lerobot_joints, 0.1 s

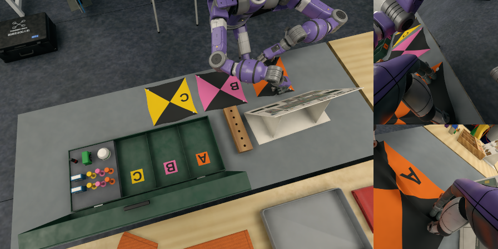R joints 105 21 -56 80 88 -81 -40, 564 12 16, 0 0 -100, -2 100 0, 12, tips 15 31 125, 21 58 125, 4 59 126, -13 54 122. L joints 109 49 -74 133 88 -62 -8, 371 22 16, 1 -2 -100, -2 100 -2, 73, tips 15 -4 125, 21 -93 125, 4 -92 125, -12 -90 122. Torso joints 256. Base. Camera 1046 -616 1022, -37 8 -93, 25 97 -2
{"right_j1.pos": 104.6, "right_j2.pos": 20.8, "right_j3.pos": -56.4, "right_j4.pos": 80.3, "right_j5.pos": 88.0, "right_j6.pos": -81.5, "right_j7.pos": -39.9, "right_grip.pos": 13, "right_thumb_x.pos": 15.0, "right_thumb_y.pos": 31.3, "right_thumb_z.pos": 125.4, "right_index_x.pos": 20.9, "right_index_y.pos": 58.4, "right_index_z.pos": 125.4, "right_middle_x.pos": 4.5, "right_middle_y.pos": 58.9, "right_middle_z.pos": 125.6, "right_ring_x.pos": -12.8, "right_ring_y.pos": 54.3, "right_ring_z.pos": 121.6, "left_j1.pos": 109.2, "left_j2.pos": 48.8, "left_j3.pos": -74.1, "left_j4.pos": 132.8, "left_j5.pos": 88.1, "left_j6.pos": -61.7, "left_j7.pos": -8.2, "left_grip.pos": 76, "left_thumb_x.pos": 14.8, "left_thumb_y.pos": -4.2, "left_thumb_z.pos": 124.5, "left_index_x.pos": 20.8, "left_index_y.pos": -93.4, "left_index_z.pos": 125.1, "left_middle_x.pos": 4.1, "left_middle_y.pos": -91.6, "left_middle_z.pos": 125.2, "left_ring_x.pos": -12.5, "left_ring_y.pos": -89.7, "left_ring_z.pos": 122.0, "t1.pos": 256.1, "forward.pos": 0.0, "left.pos": 0.0, "turn_left.pos": 0.0}

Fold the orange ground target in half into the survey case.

{"right_j1.pos": 104.4, "right_j2.pos": 20.6, "right_j3.pos": -56.5, "right_j4.pos": 80.0, "right_j5.pos": 88.0, "right_j6.pos": -81.3, "right_j7.pos": -40.1, "right_grip.pos": 5, "right_thumb_x.pos": 14.9, "right_thumb_y.pos": 34.1, "right_thumb_z.pos": 124.2, "right_index_x.pos": 20.9, "right_index_y.pos": 53.4, "right_index_z.pos": 125.4, "right_middle_x.pos": 4.4, "right_middle_y.pos": 53.3, "right_middle_z.pos": 125.5, "right_ring_x.pos": -12.8, "right_ring_y.pos": 48.8, "right_ring_z.pos": 121.6, "left_j1.pos": 109.7, "left_j2.pos": 50.2, "left_j3.pos": -75.2, "left_j4.pos": 132.8, "left_j5.pos": 89.0, "left_j6.pos": -60.0, "left_j7.pos": -9.7, "left_grip.pos": 83, "left_thumb_x.pos": 14.9, "left_thumb_y.pos": 4.4, "left_thumb_z.pos": 123.2, "left_index_x.pos": 20.8, "left_index_y.pos": -90.0, "left_index_z.pos": 125.3, "left_middle_x.pos": 4.1, "left_middle_y.pos": -90.0, "left_middle_z.pos": 125.6, "left_ring_x.pos": -12.4, "left_ring_y.pos": -90.3, "left_ring_z.pos": 121.9, "t1.pos": 256.2, "forward.pos": 0.0, "left.pos": 0.2, "turn_left.pos": 0.0}
